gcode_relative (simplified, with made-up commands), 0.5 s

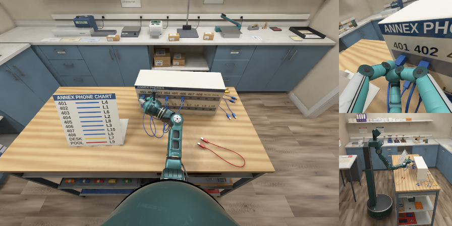R 652 151 157, 77 59 -24, 28 -65 -70, 4, tips 0 -9 153, -9 -5 133, -9 5 151. Base. Head 0 50. Camera 102 1 688, 65 0 -76, 0 -100 0

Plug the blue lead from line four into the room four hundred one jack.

G91 G1 X-10.3 Y0.3 Z0.9 A0.0 B0.0 C0.0 S0.0
